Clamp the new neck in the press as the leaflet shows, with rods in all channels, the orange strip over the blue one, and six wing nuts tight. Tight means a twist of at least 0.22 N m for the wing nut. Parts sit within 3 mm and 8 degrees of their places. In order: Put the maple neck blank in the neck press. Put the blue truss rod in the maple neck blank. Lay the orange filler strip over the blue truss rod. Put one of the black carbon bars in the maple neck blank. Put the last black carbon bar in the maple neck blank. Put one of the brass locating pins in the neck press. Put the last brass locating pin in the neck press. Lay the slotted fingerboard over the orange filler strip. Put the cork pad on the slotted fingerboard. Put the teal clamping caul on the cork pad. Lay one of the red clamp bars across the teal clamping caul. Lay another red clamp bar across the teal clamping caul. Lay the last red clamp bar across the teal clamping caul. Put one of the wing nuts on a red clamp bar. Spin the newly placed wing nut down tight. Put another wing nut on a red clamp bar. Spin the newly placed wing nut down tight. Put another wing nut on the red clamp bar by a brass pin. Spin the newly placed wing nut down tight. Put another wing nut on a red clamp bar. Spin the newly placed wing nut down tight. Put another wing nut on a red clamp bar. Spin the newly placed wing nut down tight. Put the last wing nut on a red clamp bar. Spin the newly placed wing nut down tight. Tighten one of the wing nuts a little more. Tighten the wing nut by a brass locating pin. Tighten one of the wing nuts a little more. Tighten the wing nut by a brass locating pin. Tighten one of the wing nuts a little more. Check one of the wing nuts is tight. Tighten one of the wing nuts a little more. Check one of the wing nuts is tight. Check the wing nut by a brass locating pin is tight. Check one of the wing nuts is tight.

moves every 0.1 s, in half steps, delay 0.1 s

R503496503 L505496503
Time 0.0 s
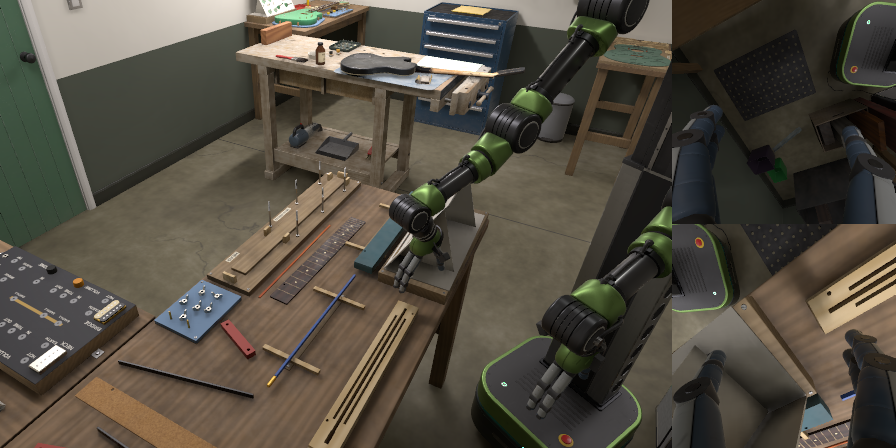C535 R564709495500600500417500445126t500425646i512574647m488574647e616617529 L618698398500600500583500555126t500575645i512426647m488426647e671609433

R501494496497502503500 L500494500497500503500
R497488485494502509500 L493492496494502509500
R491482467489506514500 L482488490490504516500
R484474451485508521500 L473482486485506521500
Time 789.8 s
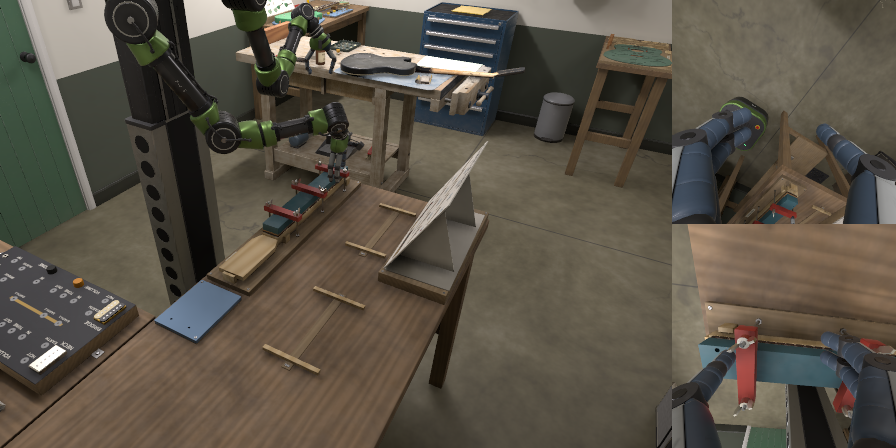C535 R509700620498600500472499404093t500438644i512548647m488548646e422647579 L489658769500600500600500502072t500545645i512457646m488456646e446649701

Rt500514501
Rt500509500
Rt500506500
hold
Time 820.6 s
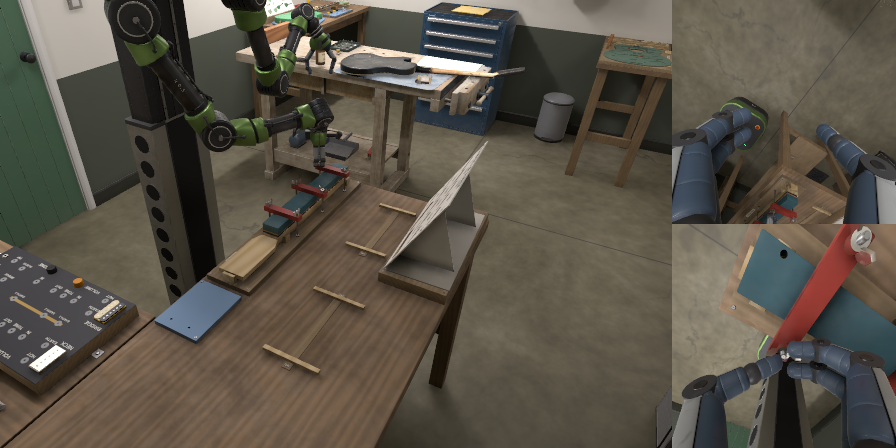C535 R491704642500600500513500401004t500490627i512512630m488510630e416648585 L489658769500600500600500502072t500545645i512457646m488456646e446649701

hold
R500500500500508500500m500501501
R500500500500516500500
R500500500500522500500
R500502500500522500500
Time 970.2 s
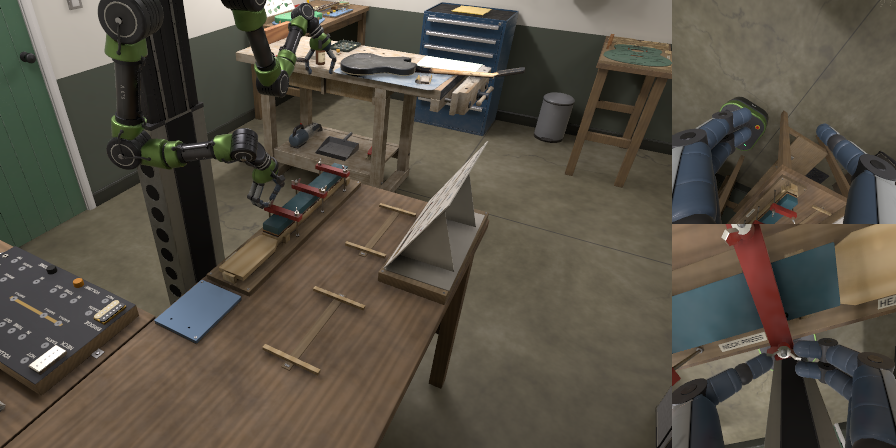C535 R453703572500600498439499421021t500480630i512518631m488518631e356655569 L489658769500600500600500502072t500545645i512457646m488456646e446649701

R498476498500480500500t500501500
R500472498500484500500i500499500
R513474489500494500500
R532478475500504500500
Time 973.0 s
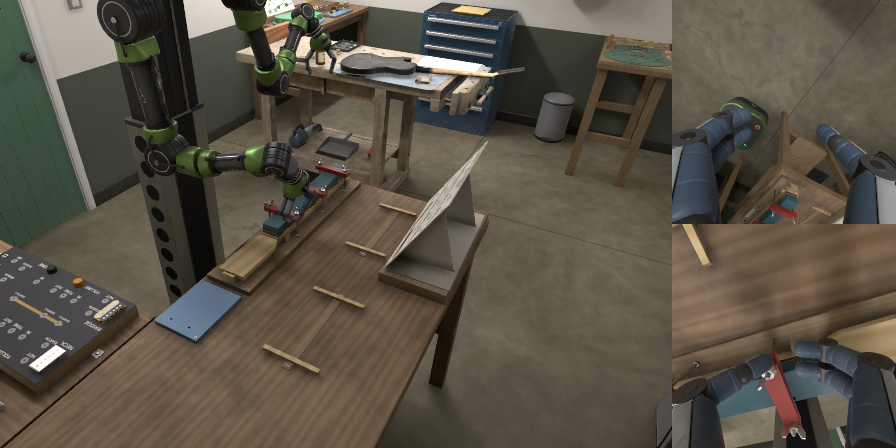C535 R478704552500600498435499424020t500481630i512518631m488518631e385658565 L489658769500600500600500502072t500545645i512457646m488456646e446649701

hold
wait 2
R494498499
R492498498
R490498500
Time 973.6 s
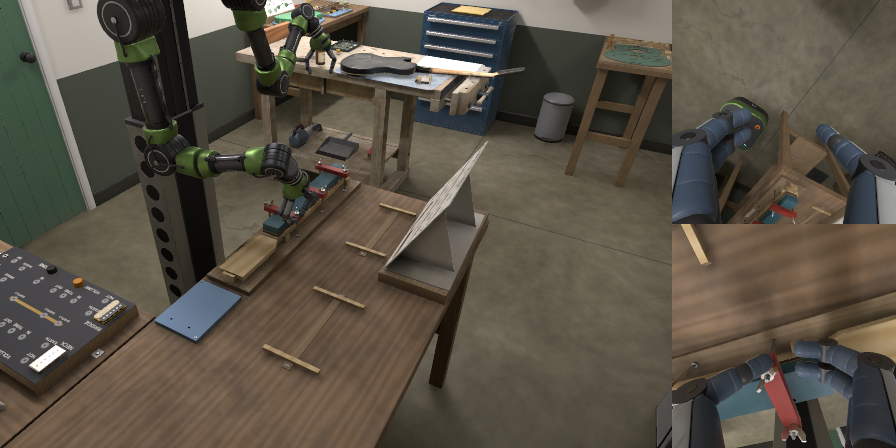C535 R478704552500600498435499424020t500481630i512518631m488518631e384658565 L489658769500600500600500502072t500545645i512457646m488456646e446649701

R488498499
R488498499
R488498497
R488500497t500501499
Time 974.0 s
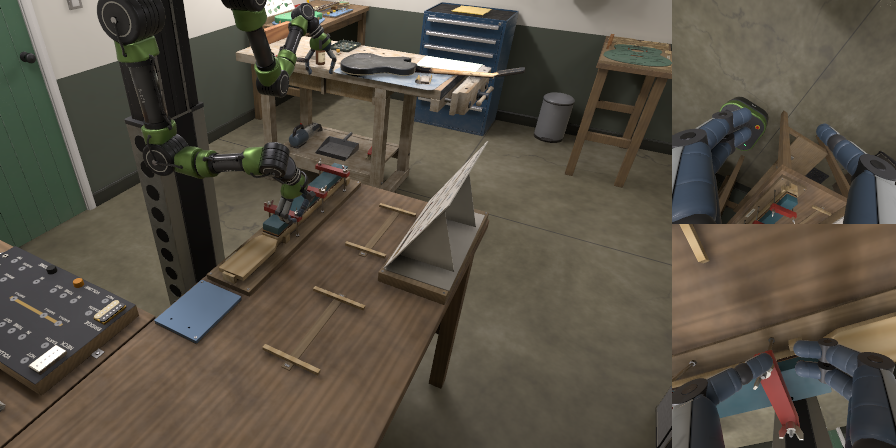C535 R477704552500600498435499424021t500480630i512518631m488518631e383658565 L489658769500600500600500502072t500545645i512457646m488456646e446649701

R486500499
R486500499t500503499
R485500501t500504498
R484500500t500505498
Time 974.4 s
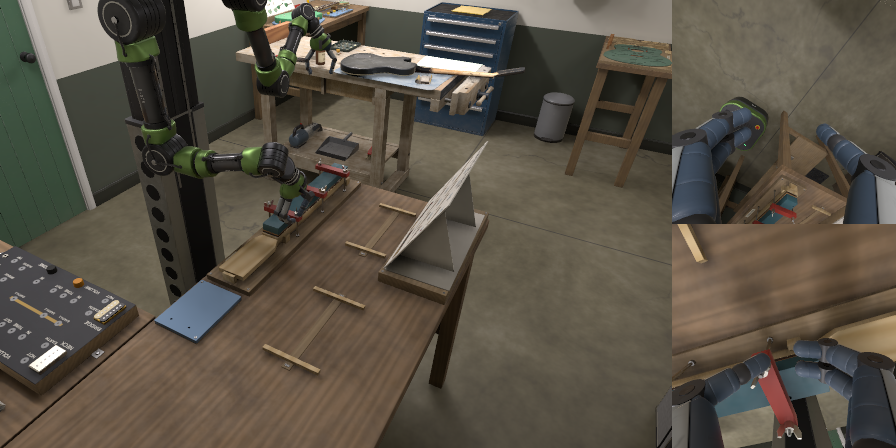C535 R476704552500600498435499424023t500478631i512518631m488518631e382658565 L489658769500600500600500502072t500545645i512457646m488456646e446649701

Rt500506497
R484500500t500507497
Rt500508497
R482500500t500509496
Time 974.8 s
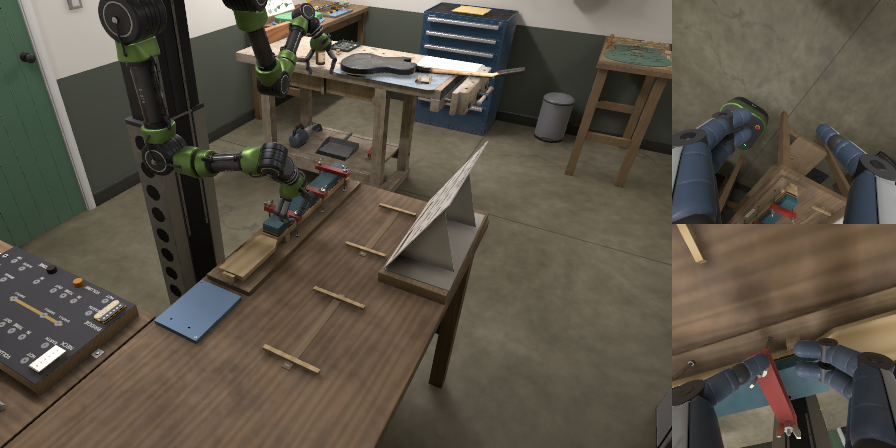C535 R476704551500600498435499424024t500477631i512518631m488518631e382658566 L489658769500600500600500502072t500545645i512457646m488456646e446649701

hold
R483502502t500510495
Rt500511495
Rt500512495
Rt500512494
Rt500513494
Rt500513493
Rt500514493
Rt500514493
Rt500514493
Rt500515492
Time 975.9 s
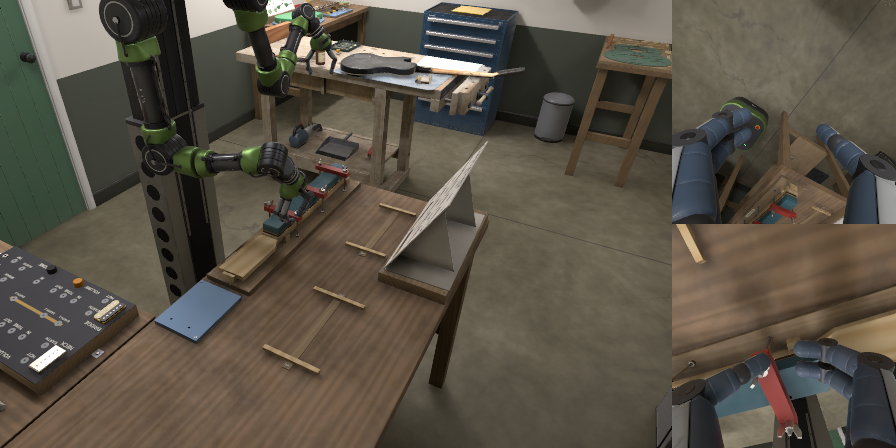C535 R476704552500600498435499424022t500478630i512518631m488518631e382658566 L490658769500600500600500502072t500545645i512457646m488456646e445649701

R480500499
Rt500515492
R478500499
R476500499t500516491
hold
Rt500517491
Rt500517490
hold
Rt500518490
R475500501
Rt500519489
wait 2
Rt500519488
R474500498
Rt500520488
hold
Rt500520487
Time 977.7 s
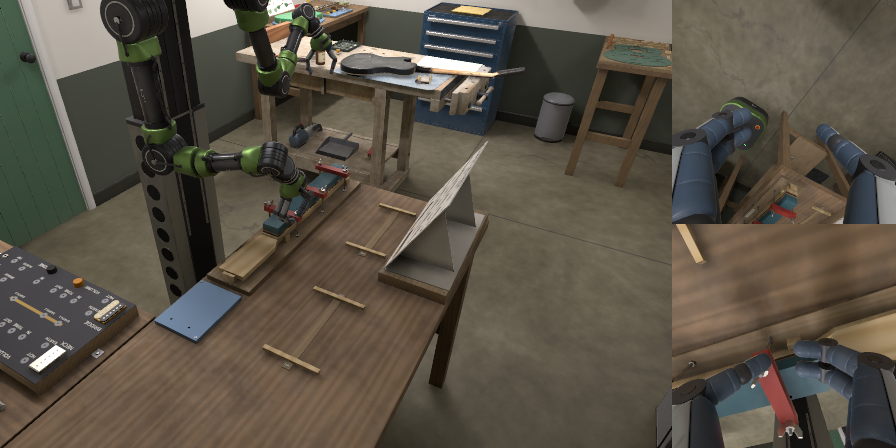C535 R476704552500600498434499425022t500479630i512518631m488518631e381658566 L490658769499600500600501502072t500545645i512457646m488456646e445649701

Rt500521487
R480500499
R488500499t500521486
R494500501
R500498500500494500500
R502496498500492498500
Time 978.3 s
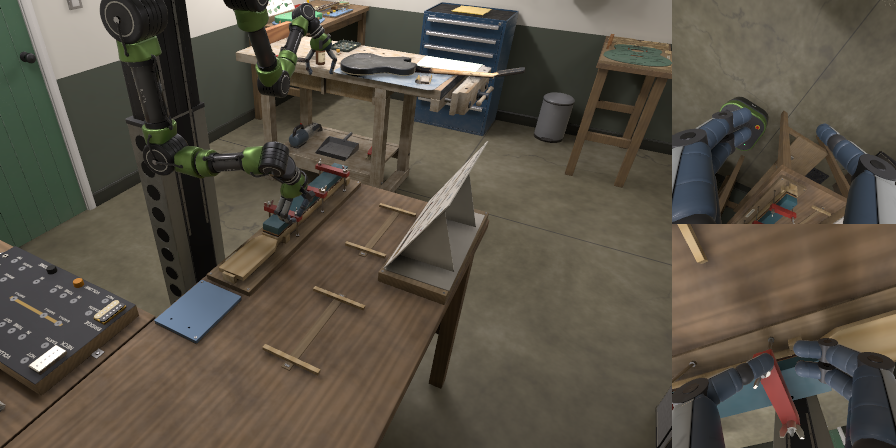C535 R477704552500600498435498424018t500482629i512518631m488518631e382658565 L489658769500600500600500502072t500545645i512457646m488456646e445649701

R503492497500492498500
R499488496502490498500t500512491
R500482498502488498500t500498502
R504476501500488500500t500486510
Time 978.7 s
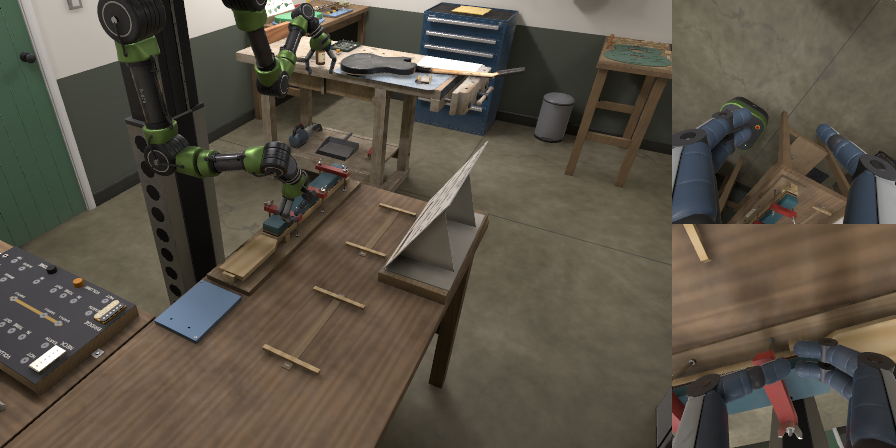C535 R477703552500600498438498422002t500498618i512518631m488518631e384658565 L489658768500600500600500502072t500545645i512457646m488456646e446649700

R506474501500488500500t500484511
R508476510500490500500t500487507
R511480523500492500500t500493503
R518486547500492500500
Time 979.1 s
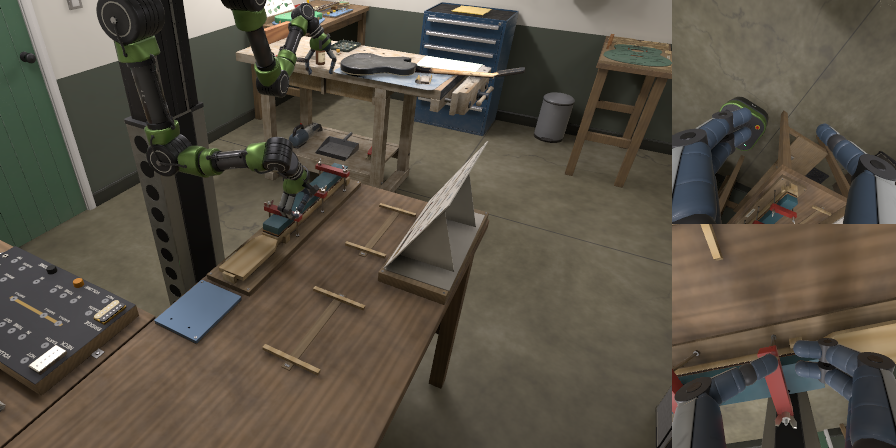C535 R478699553500600498443499418017t500484628i512518631m488518631e387658564 L489658769500600500600500502072t500545645i512457646m488456646e446649701

R527490570
R536494594500494498500
R541496610500494498500
R545500619502492498500
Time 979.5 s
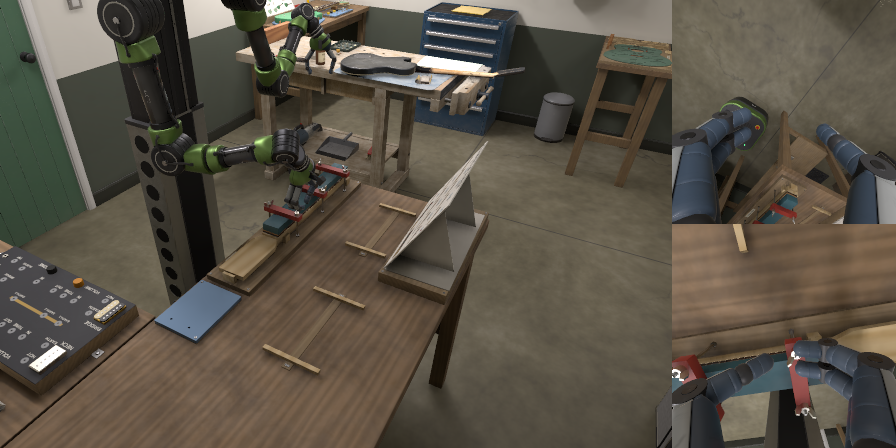C535 R483698563500600498446498416020t500481629i512518631m488518631e390657564 L489658769500600500600500502072t500545645i512457646m488456646e446649701

R544504621502494500500
R542504614502494500500
R534504602500494500500
R525506580500494498500
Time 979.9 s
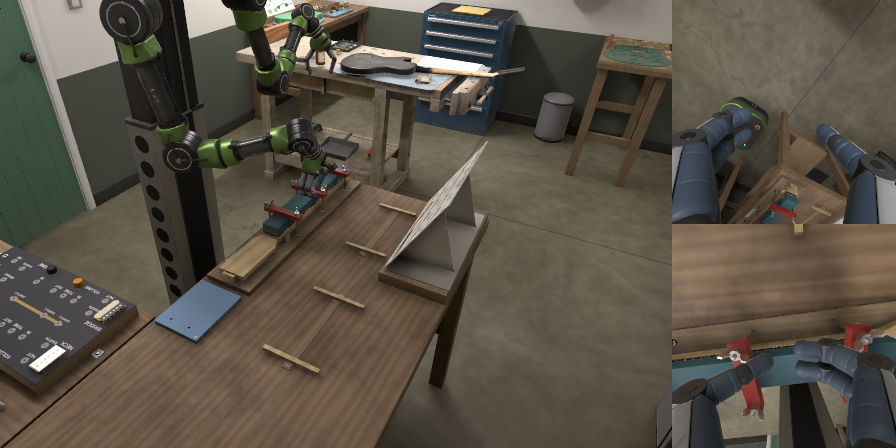C535 R491698583500600498450498414020t500481629i512518631m488518631e397656567 L489658769500600500600500502072t500545645i512457646m488456646e446649701

R516508557502494498500
R507508532
hold
R499500504500498498500
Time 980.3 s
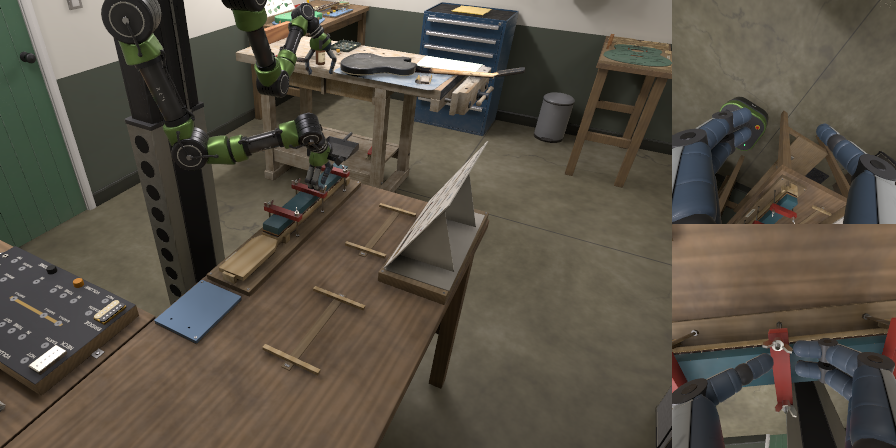C535 R494700594500600498453498412020t500481629i512518631m488518631e401655569 L489658769500600500600500502072t500545645i512457646m488456646e446649701

hold
hold
hold
R498502500500494500500
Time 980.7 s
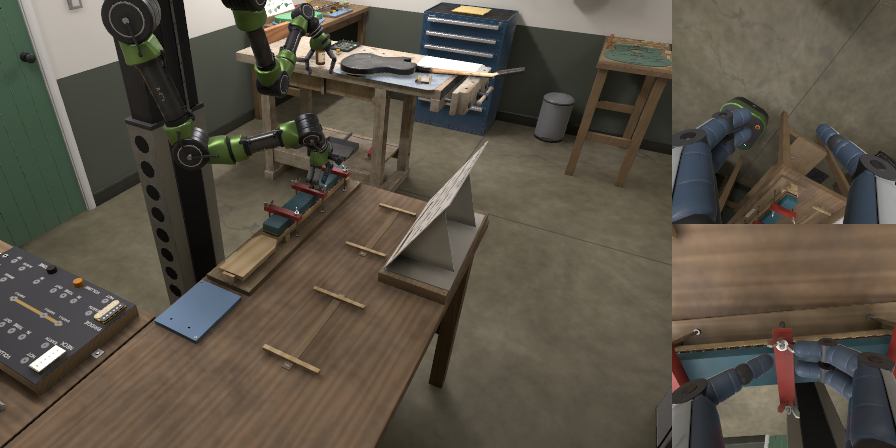C535 R495700595501600498453499412020t500481629i512518631m488518631e401655569 L489658769500600500600500502072t500545645i512457646m488456646e446649701

R498504500500490500500
R500508500500490500500
R500510500500492500500
R498512500
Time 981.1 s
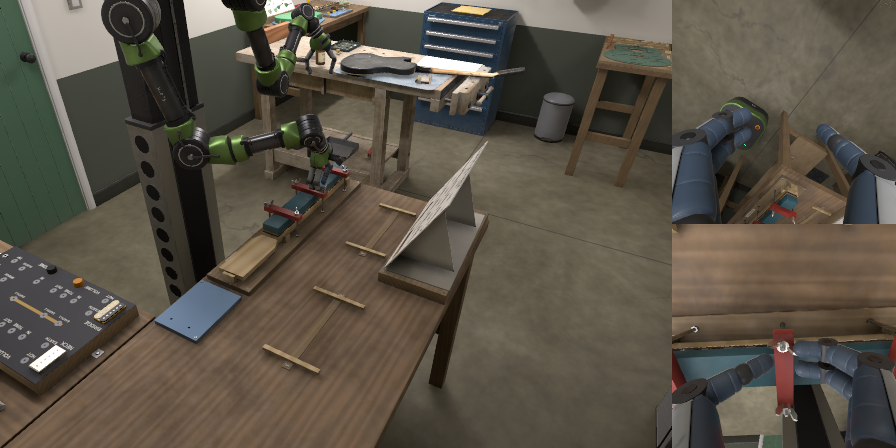C535 R495701595501600498458499409020t500481629i512518631m488518631e402655569 L489658769500600500600500502072t500545645i512457646m488456646e446649701

R498512500
R498512500
R498510500
hold
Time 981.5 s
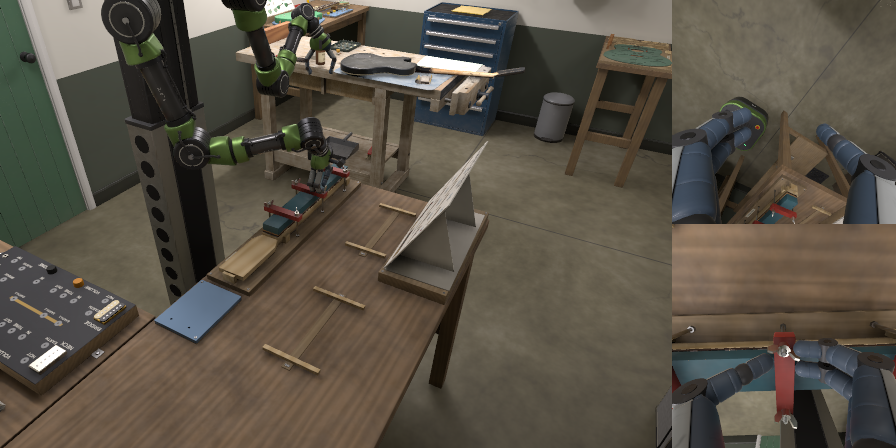C535 R495703595501600498459499409020t500481629i512518631m488518631e402655569 L489658769500600500600500502072t500545645i512457646m488456646e446649701

hold
hold
R498500500500506500500t500501501i500498500m500498500
R498500500500512500500t500502499i500498499m500498499
R498498500500516500500t500507496i500494497m500494497
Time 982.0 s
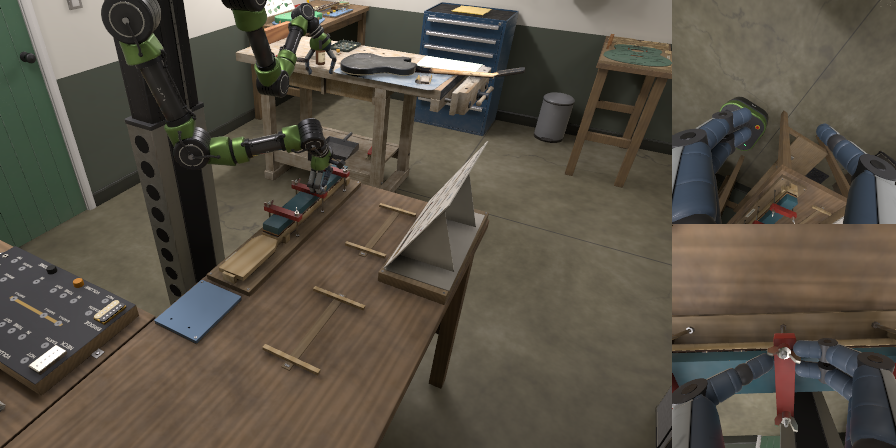C535 R495704595500600498458499409019t500481629i512517631m488518631e402655569 L489658769500600500600500502072t500545645i512457646m488456646e446649701

R498498500500518498500t500502499i500498499m500498499
R498498502500518498500t500506497i500495498m500495498
R498498502500518498500t500509495i500493497m500493497
R498498500500518500500t500509495
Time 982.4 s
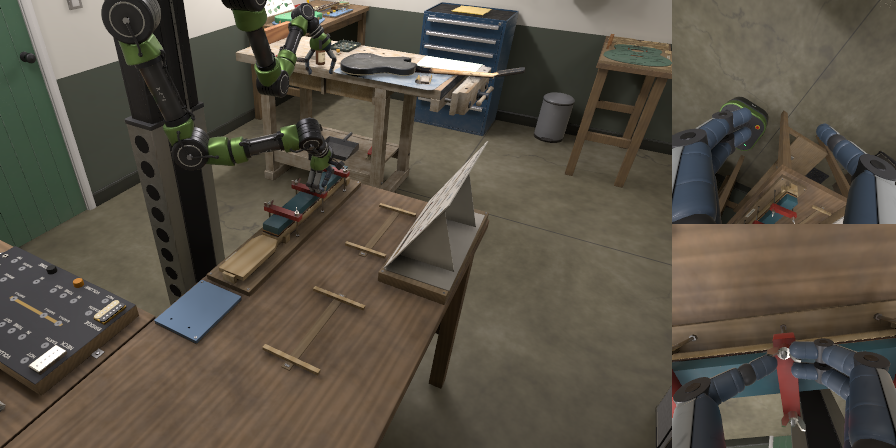C535 R495704595501600498449499414011t500485627i512514629m488514629e401655569 L489658769500600500600500502072t500545645i512457646m488456646e446649701

R498500500500518500500t500496504i500502502m500503503
R498500498500518500500t500492507i500505504m500506504
R498500498500518500500t500489508i500507504
R500504498500518500500t500488507i500507503
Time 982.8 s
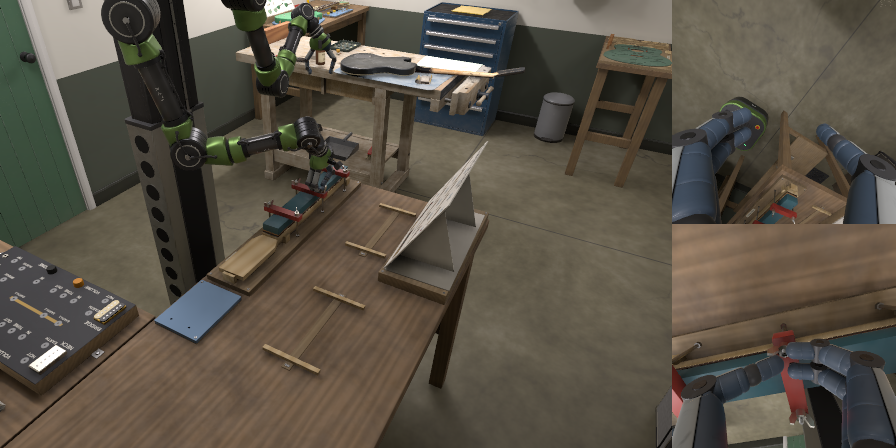C535 R495703595501600498441499419004t500491625i512511629m488512630e399656570 L489658769500600500600500502072t500545645i512457646m488456646e446649701

R500504498500518500500t500487506i500506502
R502506498500520500500t500487507i500506502
R502506498500520502500t500486507
R500500498500496500500t500485508
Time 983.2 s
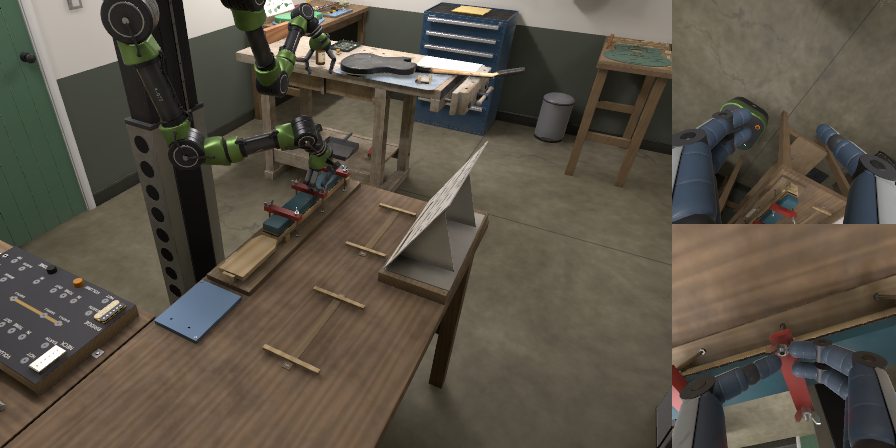C535 R495703595501600498434499425008t500489627i512513630m488515631e398656570 L489658769500600500600500502072t500545645i512457646m488456646e446649701

Rt500484508i500507502
Rt500483508
Rt500483507
Rt500495501
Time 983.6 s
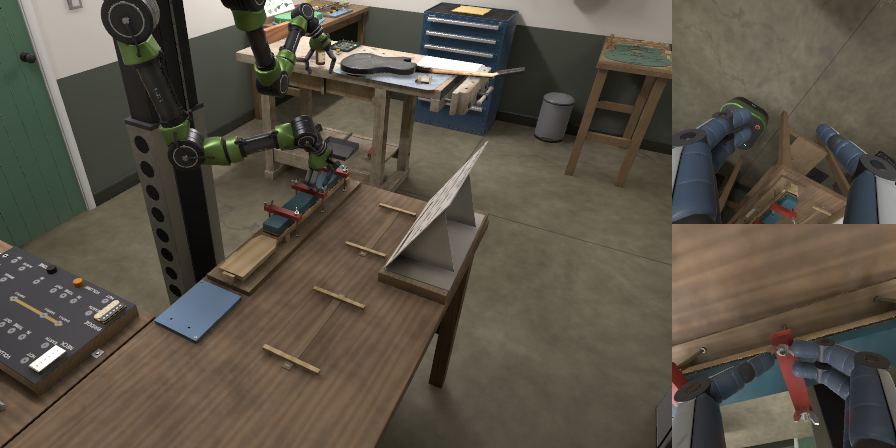C535 R495703595502600498436500423021t500478633i512517632m488515631e398656569 L489658769500600500600500502072t500545645i512457646m488456646e446649701

R496498499500498500500t500505496i500502499m500503500
R494498499500492500500t500509495i500499499
R494498499500484500500i500498499
R496498499500482500500i500497499
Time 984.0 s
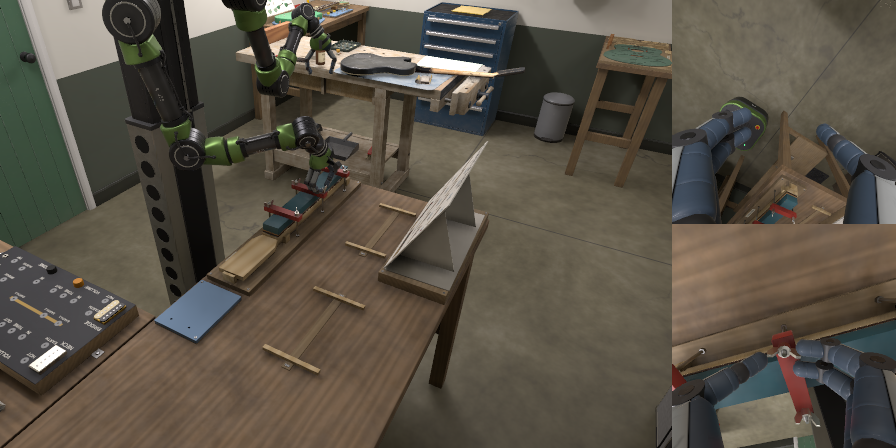C535 R495703595501600498437499423024t500477632i512520632m488516631e398656569 L489658769500600500600500502072t500545645i512457646m488456646e446649701

R498492498500480500500t500502499i500498499
R500486498500482500500
R498480498500482500500
R497478497500482500500
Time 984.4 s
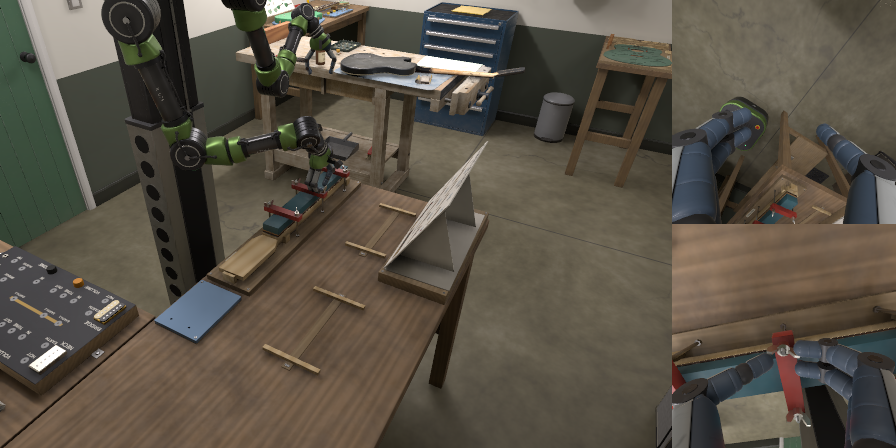C535 R495702595501600498445499416020t500481630i512518631m488518631e399656569 L489658769500600500600500502072t500545645i512457646m488456646e446649701

R490480500500486500500
R477482509502494500500
R458486521502504500500
R435490534500510500500
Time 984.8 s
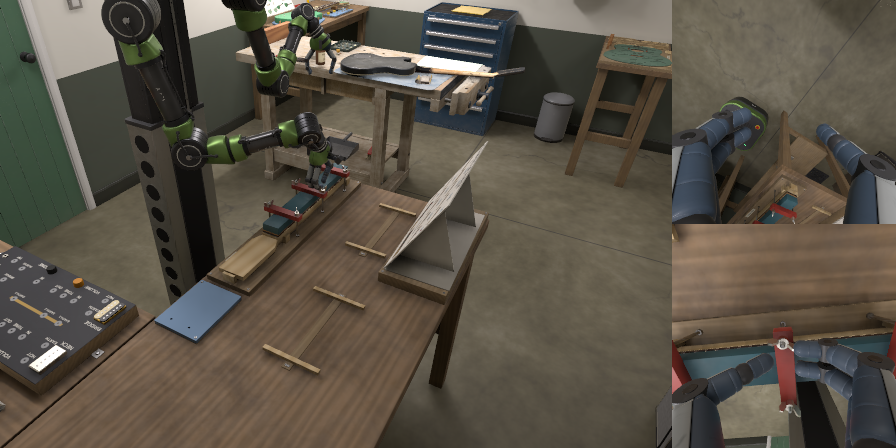C535 R494699595501600498452499412019t500481630i512518631m488518631e400656569 L489658769500600500600500502072t500545645i512457646m488456646e446649701

R418496543500512500500
R407498547500510500500
R412502545500510500500
R428508537500512500500
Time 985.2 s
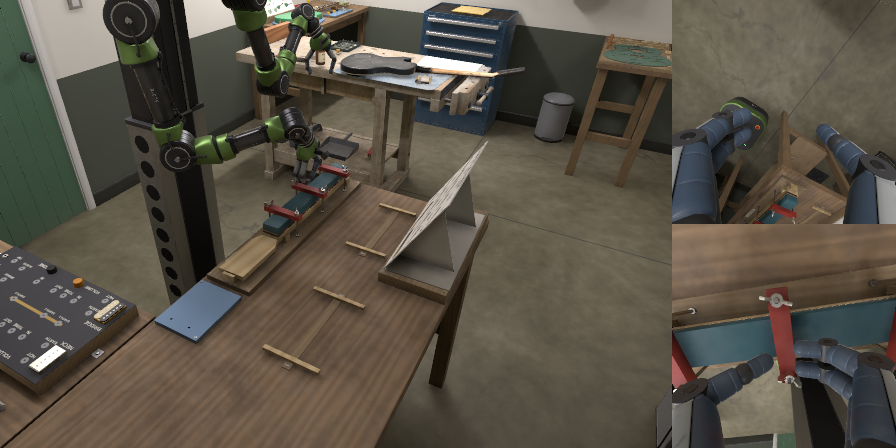C535 R482698602501600498447499415019t500481630i512518631m488518631e389657569 L489658769500600500600500502072t500545645i512457646m488456646e446649701

R449510525500510500500
R470508514
hold
hold
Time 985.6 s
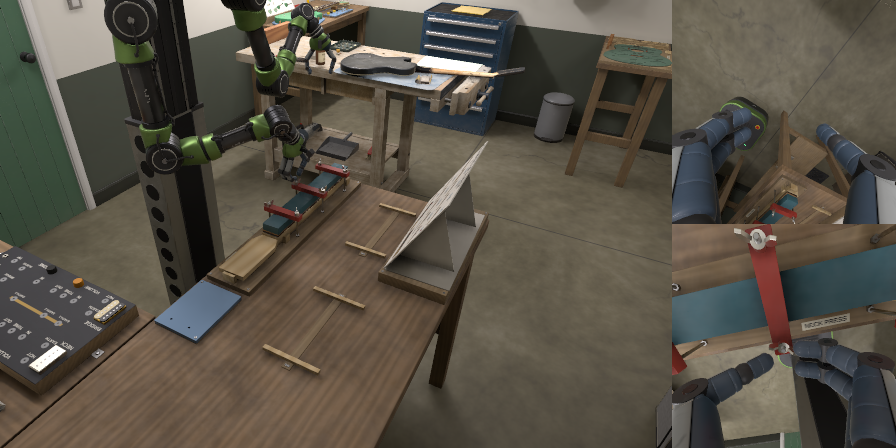C535 R473699607501600498443499418019t500481630i512518631m488518631e381658567 L489658769500600500600500502072t500545645i512457646m488456646e446649701

R498500500
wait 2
R498502500500498500500
R498506500500496500500
R498510500500494500500
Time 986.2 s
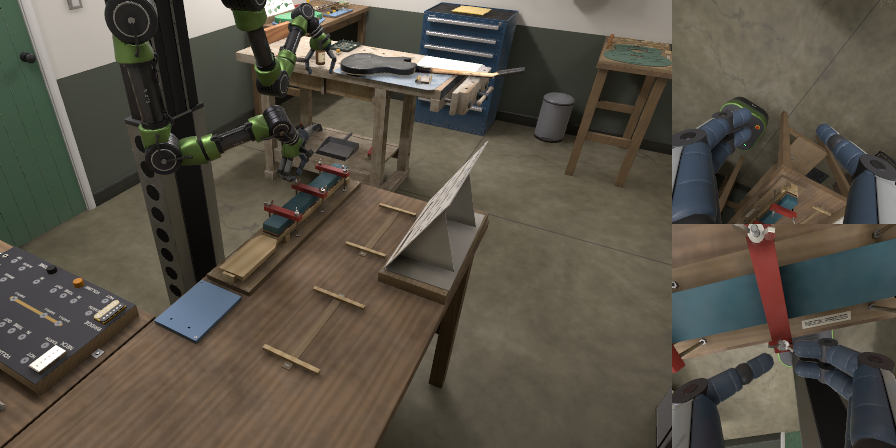C535 R472700607501600498443499418019t500481630i512518631m488518631e380658567 L489658769500600500600500502072t500545645i512457646m488456646e446649701

R498512500
R498514500
R498514500
R498514498
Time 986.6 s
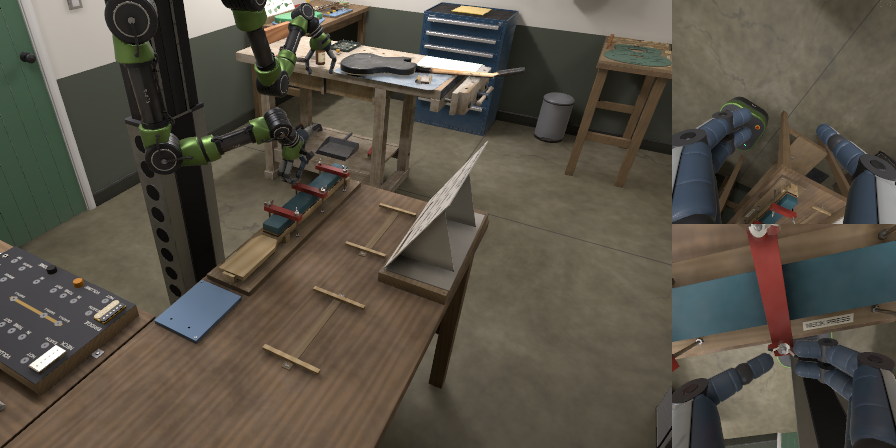C535 R472702607501600498445499417019t500481630i512518631m488518631e380658567 L489658769500600500600500502072t500545645i512457646m488456646e446649701

R498514498
R498512500
hold
R498502500
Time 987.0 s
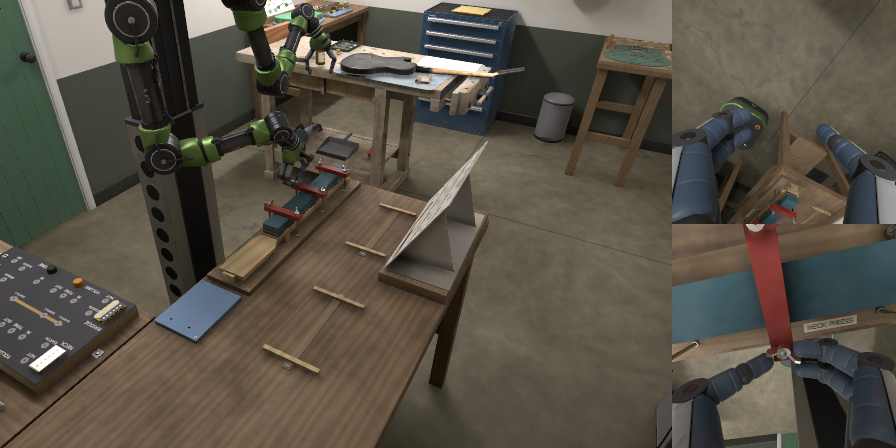C535 R472704607501600498445499417019t500481630i512518631m488518631e380658567 L489658769500600500600500502072t500545645i512457646m488456646e446649701

hold
hold
R498500500500506500500t500501500m500499500
R498500500500510500500t500505497i500496498m500496498
R498500500500514500500t500503500i500497500m500497500
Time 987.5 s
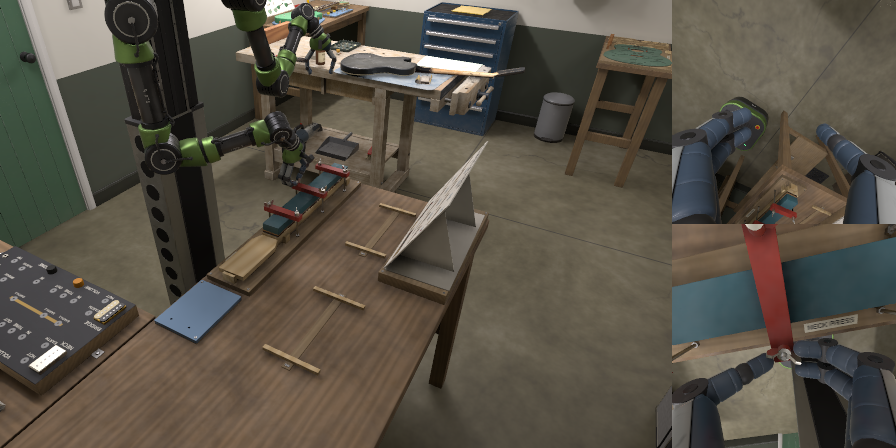C535 R472704607501600498444499417019t500482630i512518631m488517631e380658567 L489658769500600500600500502072t500545645i512457646m488456646e446649701

R498498500500514500500t500506497i500496498m500496498
R498498500500516500500t500510495i500492497m500492497
R498498500500516500500t500513492i500490495m500490495
R498498498500516500500t500497503i500501502m500502502
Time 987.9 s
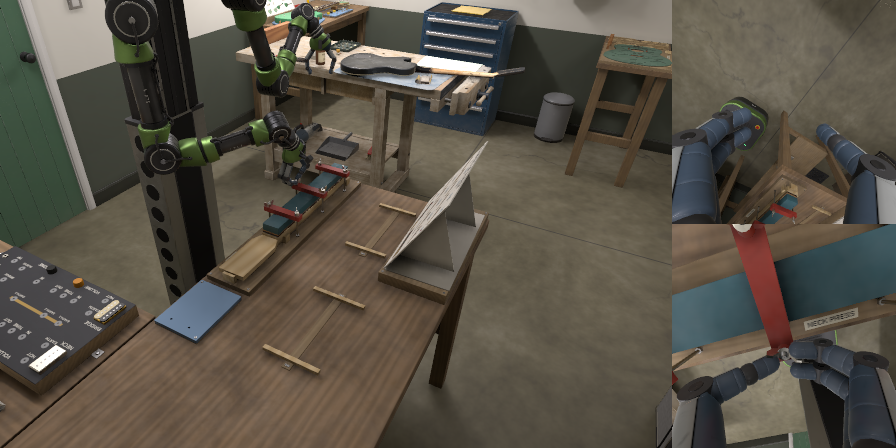C535 R472704608501600498437499423006t500489626i512513629m488511628e380658567 L489658769500600500600500502072t500545645i512457646m488456646e446649701

R500498498500516498500t500493505i500503502m500505503
R500498498500516498500t500491506i500503503
R498500498500514500500t500492504
R498500498500510500500
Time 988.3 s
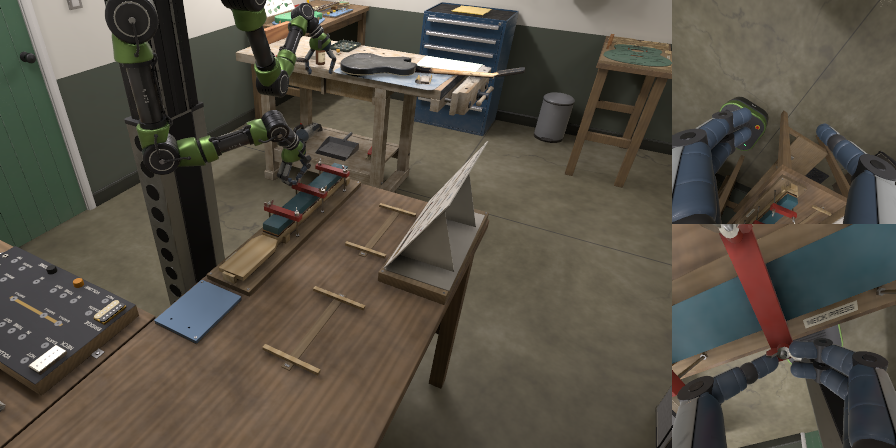C535 R472704608501600498430499428012t500485630i512514631m488514630e379658567 L489658769500600500600500502072t500545645i512457646m488456646e446649701

Ri500502501
hold
Rt500498501
hold
Rt500499500
hold
Rt500499500i500503500
R500500498502504500500t500500501
R500500498502506500500t500501500
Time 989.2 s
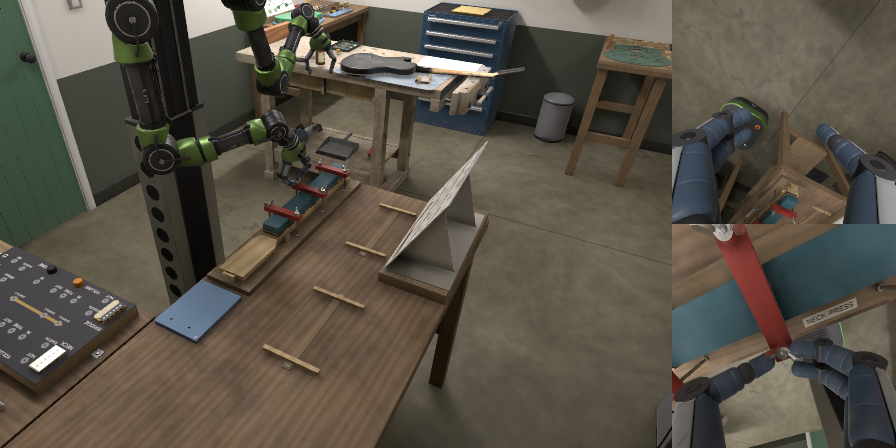C535 R472704608501600498428499431014t500483630i512514631m488514630e379658567 L489658769500600500600500502072t500545645i512457646m488456646e446649701

R498500498500508500500
R498500498500510500500
hold
R498500498500506500500i500501501
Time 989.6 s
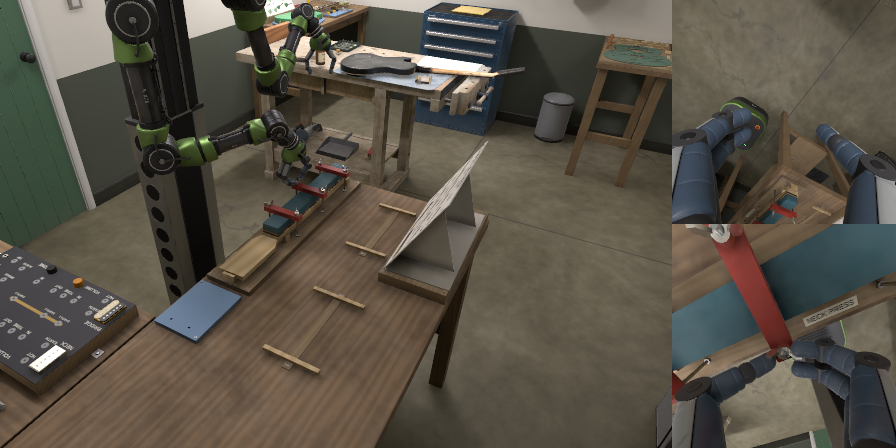C535 R472704608501600498426499433014t500484630i512515630m488514630e379658566 L489658769500600500600500502072t500545645i512457646m488456646e446649701

Rt500501500
hold
Rt500501499
hold
hold
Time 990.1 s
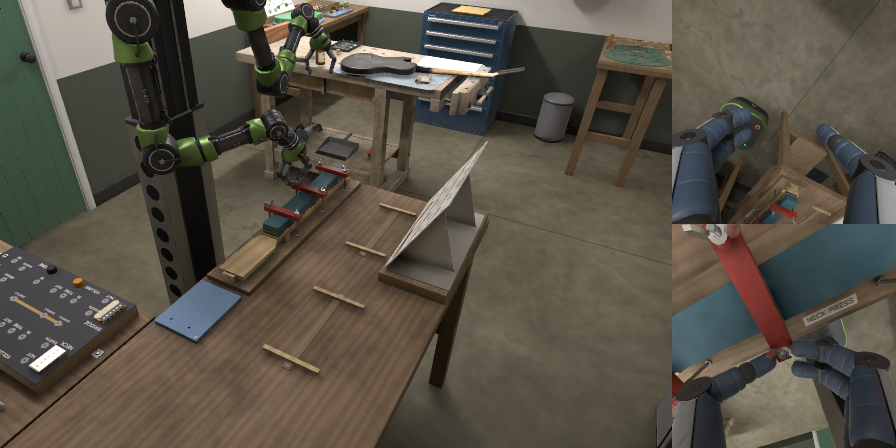C535 R472704608501600498425499434014t500484630i512515631m488514630e379658566 L489658769500600500600500502072t500545645i512457646m488456646e446649701

R498500498500506500500i500500501
R498500498500508500500
R498500498500510500500
R498500498502510500500
Rt500502499
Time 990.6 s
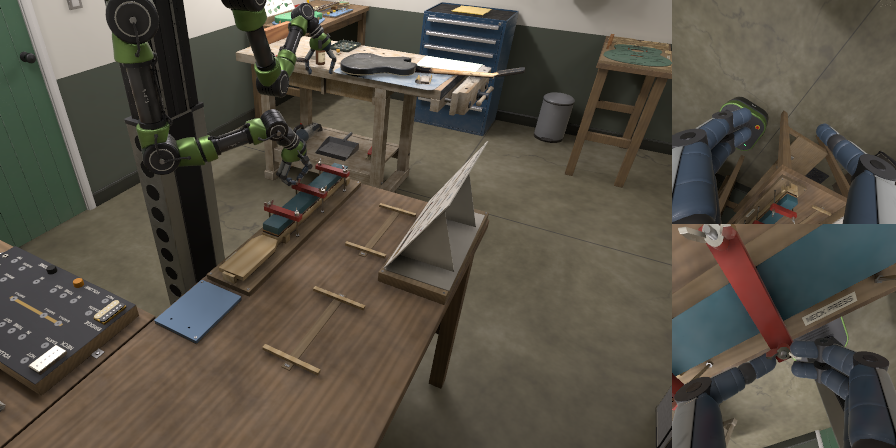C535 R472704608500600498422499437014t500484630i512515631m488514630e379658566 L489658769500600500600500502072t500545645i512457646m488456646e446649701

hold
hold
R498500498500506500500
R498500498500508500500
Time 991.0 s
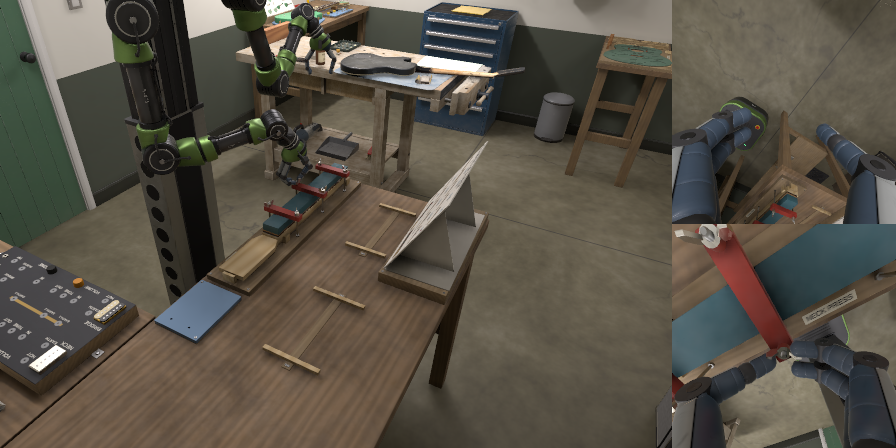C535 R472704608500600498421499438013t500484630i512515631m488514630e378658566 L489658769500600500600500502072t500545645i512457646m488456646e446649701

R500500498500510498500
R500500498500510498500i500501500
Rt500502499
R498500498500506500500i500500499
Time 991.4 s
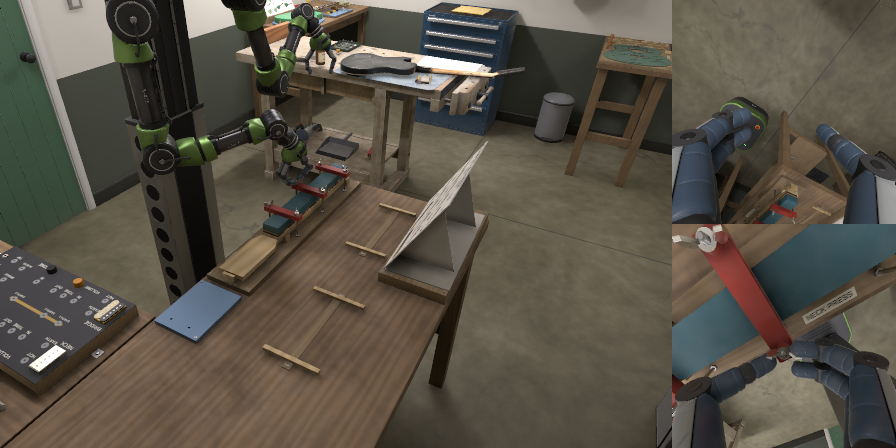C535 R473704608501600498419499442013t500484630i512515631m488514630e378658566 L489658769500600500600500502072t500545645i512457646m488456646e446649701

Rt500502499i500499500
hold
hold
R499500496500504500500
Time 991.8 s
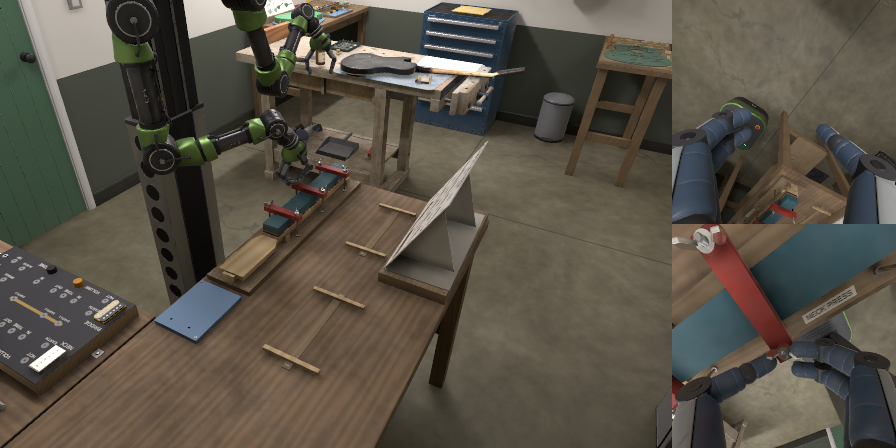C535 R473704608500600498418499443013t500484629i512515630m488514630e378658566 L489658769500600500600500502072t500545645i512457646m488456646e446649701

R499500496500508500500
R501500496500510500500
R501500496500510500500
hold
